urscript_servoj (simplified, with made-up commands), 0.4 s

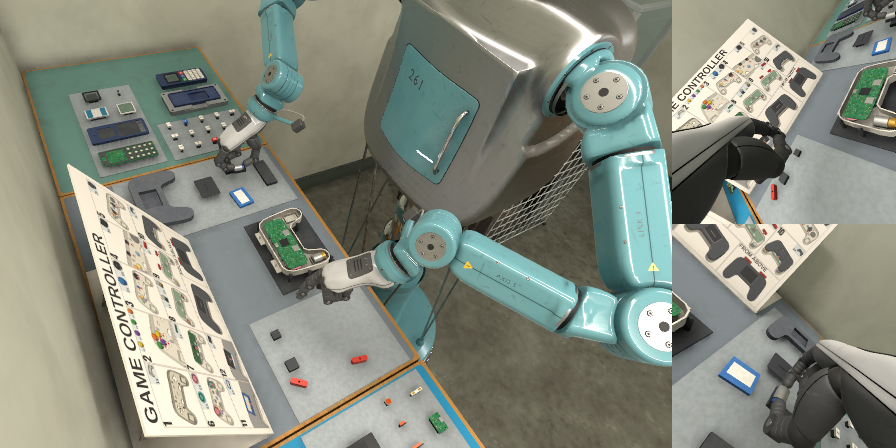R joints 47 58 -83 123 13 -66 83, 395 -234 44, 0 0 -100, 100 -4 0, 9, tips 18 30 106, 18 63 108, 6 45 63. L joints 37 57 -58 127 34 -63 41, 399 191 109, 0 0 -100, -90 43 0, 0, tips 33 -78 95, 29 -110 122, 5 -40 64. Torso joints 408. Base. Camera 687 462 756, -44 -49 -76, -84 52 15
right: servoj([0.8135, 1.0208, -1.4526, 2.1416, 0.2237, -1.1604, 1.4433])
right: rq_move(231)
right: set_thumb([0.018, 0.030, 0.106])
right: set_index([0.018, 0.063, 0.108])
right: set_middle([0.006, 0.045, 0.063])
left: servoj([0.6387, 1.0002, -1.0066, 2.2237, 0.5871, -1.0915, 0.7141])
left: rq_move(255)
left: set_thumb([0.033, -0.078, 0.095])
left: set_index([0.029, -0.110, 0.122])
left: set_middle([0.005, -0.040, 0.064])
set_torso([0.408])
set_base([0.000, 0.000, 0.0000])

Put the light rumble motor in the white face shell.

right: servoj([0.8523, 0.7606, -1.4789, 2.1657, 0.2606, -1.5073, 1.4331])
right: rq_move(255)
right: set_thumb([0.018, 0.031, 0.104])
right: set_index([0.019, 0.058, 0.106])
left: servoj([0.6375, 0.9998, -1.0073, 2.2226, 0.5857, -1.0902, 0.7141])
left: set_middle([0.005, -0.041, 0.064])
